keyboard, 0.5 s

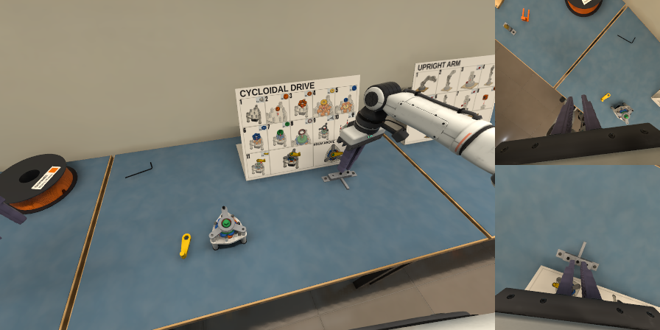R 326 523 462, 0 100 0, -90 0 -43, 15. L -346 271 132, 0 100 0, 45 0 89, 21. Base. Head -9 48. Camera 576, 0 74 67, 100 0 0

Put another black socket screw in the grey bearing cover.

R> a1 f12 s1
